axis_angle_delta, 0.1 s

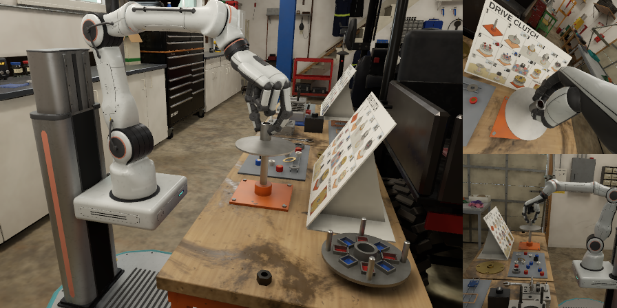R 523 -96 195, 1 -1 -100, 96 -27 1, 19, tips 21 44 176, 34 83 178, 9 85 178, -14 61 80, -31 59 72. Base. Camera 647 -954 419, -23 91 -33, 97 25 1

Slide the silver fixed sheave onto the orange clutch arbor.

position: -0.1 0.0 -0.5; gripper: 0.5; thumb: 0.4 3.2 -1.1; index: -0.3 -1.5 -0.6; middle: 0.0 -1.6 -0.7; ring: 0.0 0.0 0.0; little: 0.1 0.0 0.0
base: 0.0 0.0 0.0
